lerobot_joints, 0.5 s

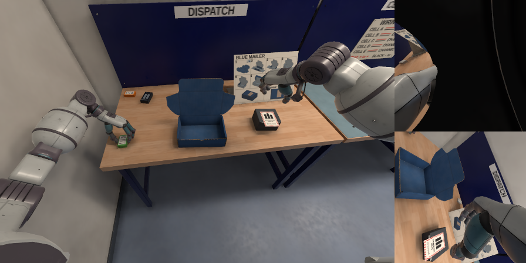R joints 57 59 -46 116 49 -69 -4, 684 -298 282, 32 -34 -88, 73 68 0, 72, tips 21 12 154, 30 104 155, 6 104 154. L joints 37 42 -18 71 85 -97 -71, 604 427 25, -24 -5 -97, -20 98 0, 40, tips 22 -27 153, 30 -87 154, 6 -88 154. Torso joints 569. Base. Camera 104 4 695, 65 3 -76, 5 -100 0
{"right_j1.pos": 57.1, "right_j2.pos": 58.8, "right_j3.pos": -46.1, "right_j4.pos": 116.0, "right_j5.pos": 49.1, "right_j6.pos": -68.9, "right_j7.pos": -3.9, "right_grip.pos": 60, "right_thumb_x.pos": 21.3, "right_thumb_y.pos": 11.9, "right_thumb_z.pos": 153.6, "right_index_x.pos": 29.6, "right_index_y.pos": 104.2, "right_index_z.pos": 154.6, "right_middle_x.pos": 5.8, "right_middle_y.pos": 104.0, "right_middle_z.pos": 154.4, "left_j1.pos": 36.6, "left_j2.pos": 42.5, "left_j3.pos": -18.3, "left_j4.pos": 70.6, "left_j5.pos": 84.6, "left_j6.pos": -97.0, "left_j7.pos": -70.6, "left_grip.pos": 34, "left_thumb_x.pos": 21.7, "left_thumb_y.pos": -26.6, "left_thumb_z.pos": 153.1, "left_index_x.pos": 29.7, "left_index_y.pos": -87.1, "left_index_z.pos": 154.5, "left_middle_x.pos": 5.9, "left_middle_y.pos": -87.9, "left_middle_z.pos": 154.4, "t1.pos": 568.6, "forward.pos": 0.0, "left.pos": 0.0, "turn_left.pos": 0.0}

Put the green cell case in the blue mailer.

{"right_j1.pos": 57.1, "right_j2.pos": 58.8, "right_j3.pos": -46.1, "right_j4.pos": 115.9, "right_j5.pos": 49.0, "right_j6.pos": -68.9, "right_j7.pos": -3.9, "right_grip.pos": 60, "right_thumb_x.pos": 21.3, "right_thumb_y.pos": 12.2, "right_thumb_z.pos": 153.7, "right_index_x.pos": 29.5, "right_index_y.pos": 104.4, "right_index_z.pos": 154.6, "right_middle_x.pos": 5.8, "right_middle_y.pos": 104.2, "right_middle_z.pos": 154.5, "left_j1.pos": 33.3, "left_j2.pos": 41.5, "left_j3.pos": -15.0, "left_j4.pos": 84.8, "left_j5.pos": 82.5, "left_j6.pos": -90.3, "left_j7.pos": -47.7, "left_grip.pos": 21, "left_thumb_x.pos": 22.7, "left_thumb_y.pos": -43.7, "left_thumb_z.pos": 150.1, "left_index_x.pos": 29.7, "left_index_y.pos": -76.1, "left_index_z.pos": 152.5, "left_middle_x.pos": 5.9, "left_middle_y.pos": -81.9, "left_middle_z.pos": 153.4, "t1.pos": 568.7, "forward.pos": 0.0, "left.pos": 0.0, "turn_left.pos": 0.0}
